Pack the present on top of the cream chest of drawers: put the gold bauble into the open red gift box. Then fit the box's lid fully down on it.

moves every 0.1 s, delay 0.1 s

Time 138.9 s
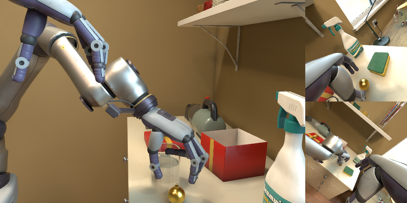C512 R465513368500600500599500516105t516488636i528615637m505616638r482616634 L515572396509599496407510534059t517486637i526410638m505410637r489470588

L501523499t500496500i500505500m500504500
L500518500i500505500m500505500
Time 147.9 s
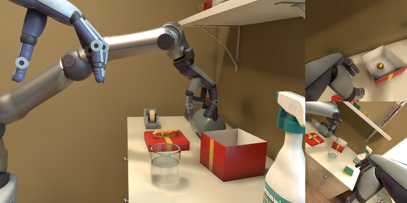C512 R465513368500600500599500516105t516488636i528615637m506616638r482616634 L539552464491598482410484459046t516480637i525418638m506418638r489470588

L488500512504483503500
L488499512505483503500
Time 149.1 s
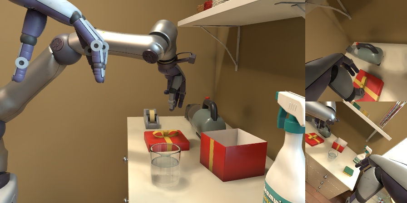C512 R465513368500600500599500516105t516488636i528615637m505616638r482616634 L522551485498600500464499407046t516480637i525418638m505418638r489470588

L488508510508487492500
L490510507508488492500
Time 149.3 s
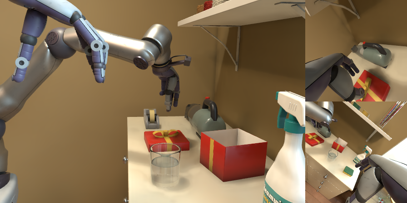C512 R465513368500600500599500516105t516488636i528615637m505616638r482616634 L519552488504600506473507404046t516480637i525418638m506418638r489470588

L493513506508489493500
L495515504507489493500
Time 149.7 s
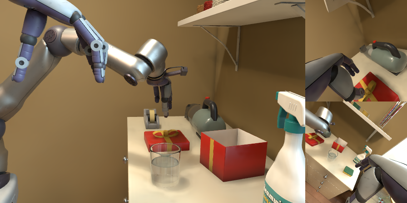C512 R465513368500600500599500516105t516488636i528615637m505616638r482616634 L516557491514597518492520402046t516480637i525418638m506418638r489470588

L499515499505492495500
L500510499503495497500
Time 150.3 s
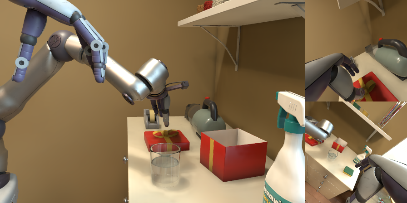C512 R465513368500600500599500516105t516488636i528615637m506616638r482616634 L515564491519594529506528404046t516480637i525418638m505418638r489470588

L500509499499499500500t500494500i499506500m500505500
L501519498
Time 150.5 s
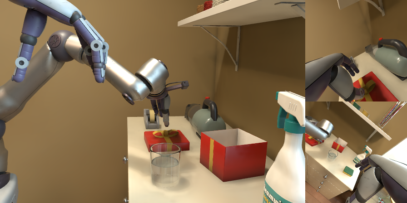C512 R465513368500600500599500516105t516488636i528615637m505616638r482616634 L515564491519594528506528404046t516480637i525418638m505418638r489470588

L502523498i499506500
L501522498t500495500i499507500m500505500
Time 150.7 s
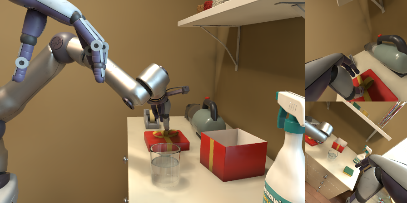C512 R465513368500600500599500516105t516488636i528615637m506616638r482616634 L516570491519594528507527404037t516475637i525423638m506422638r489470588

L500516499t500496500i499507500m500505500
L500510500t500495500i499507500
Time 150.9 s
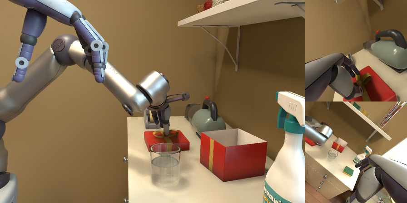C512 R465513368500600500599500516105t516488636i528615637m506616638r482616634 L516574490519594528507527404032t516473637i524426638m506424638r489470588

L500505500t500495500i499507499m500505500
L500502500t500495500i499507499m500505500
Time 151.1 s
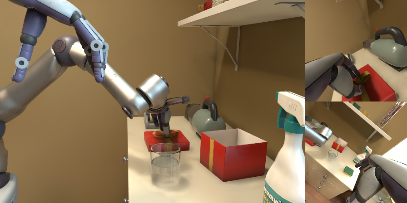C512 R465513368500600500599500516105t516488636i528615637m506616638r482616634 L516576490519594528507527404025t516471637i524431638m505427638r489470588

L500501500t500495500i500504500
Lt500495500i500499500m500505500
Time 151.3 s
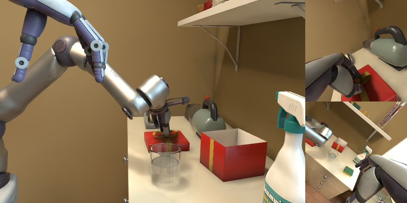C512 R465513368500600500599500516105t516488636i528615637m505616638r482616634 L516576490519594528507527404019t516468637i524435638m506431638r489470588

L500502500t500500499m500505500
hold
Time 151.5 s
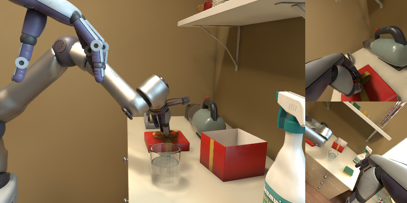C512 R465513368500600500599500516105t516488636i528615637m506616638r482616634 L516576490519594528507527404017t516466637i524433638m505433638r489470588

Lt500502500m500505500
Lm500505500
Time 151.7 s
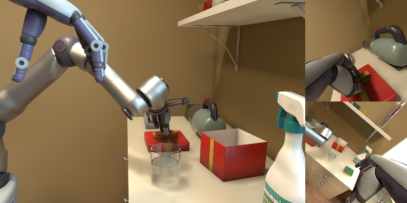C512 R465513368500600500599500516105t516488636i528615637m505616638r482616634 L516576490519594528507527404017t516467636i524432638m505436638r489470588

Lm500505500
Lt500495499i500503499m500502499r500500499
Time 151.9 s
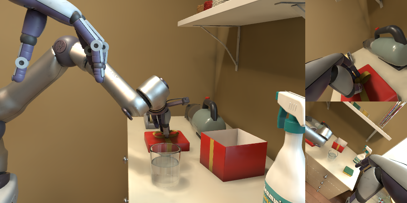C512 R465513368500600500599500516105t516488636i528615637m506616638r482616634 L516576490519594528507527404016t516468637i524432638m505438638r489470588

Lt501488497i500506498m500504497r500501495
Lt501483495i499508498m500506496
Lt501485495r500501495
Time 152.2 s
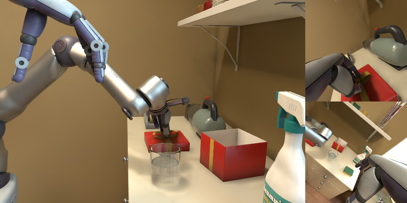C512 R465513368500600500599500516105t516488636i528615637m505616638r482616634 L516576490519594528507527404014t517466637i524434637m506438638r489470587

Lt501485496i499508498m500508496r500501495
L500498500r500501495
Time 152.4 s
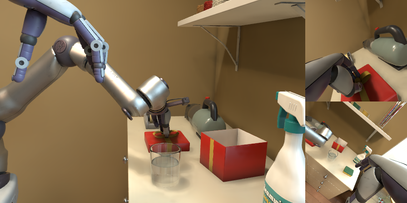C512 R465513368500600500599500516105t516488636i528615637m505616638r482616634 L516577490519594528507527404013t517465636i524434638m506438638r489471583

L500489500r500501495
L500478500500501500500r500501495
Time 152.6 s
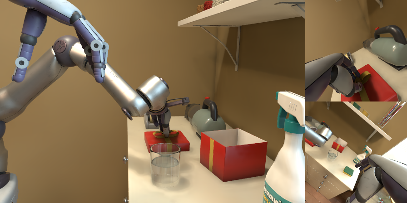C512 R465513368500600500599500516105t516488636i528615637m505616638r482616634 L516576490519594528507527404013t517465637i524435638m505438638r489471580

L499467500500507500500r500501495
L499459500500514500500r500501495
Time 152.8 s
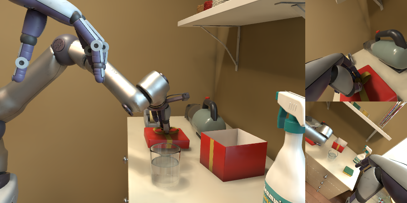C512 R465513368500600500599500516105t516488636i528615637m505616638r482616634 L516572490519594528506527404012t517465637i524435638m506438638r489472577

L500454500500517500500r500500495
L502453498500518499500
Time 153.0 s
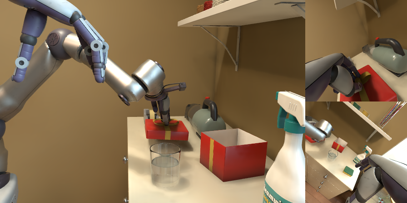C512 R465513368500600500599500516105t516488636i528615637m506616638r482616634 L516563490521594526497527404012t517465637i524435638m506438638r489472574

L507459493500518499500
L512466488500518500500
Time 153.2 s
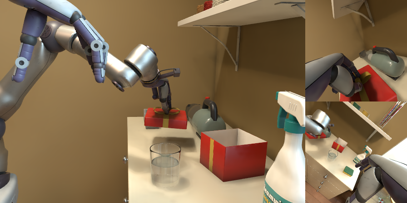C512 R465513368500600500599500516105t516488636i528615637m505616638r482616634 L516553490525594523484527405012t517465637i524435638m505438638r489472572

L519475481500518500500
L525481475500519500500
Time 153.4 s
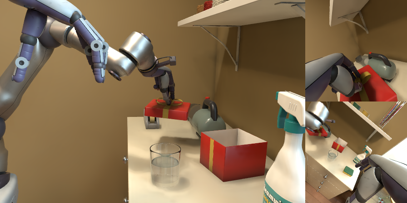C512 R465513368500600500599500516105t516488636i528615637m506616638r482616634 L519545487528594519471528408012t517465637i524435638m505438638r489472571

L530488470500518500500
L533492467499518499500
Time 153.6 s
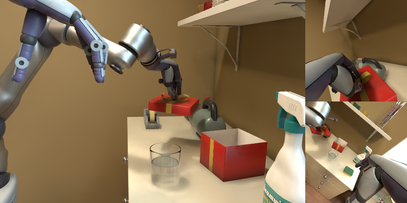C512 R465513368500600500599500516105t516488636i528615637m506616638r482616634 L524541481530594515458528414012t517465637i524435638m505438638r489472571

L536495464499519499500
L535495465500518499500
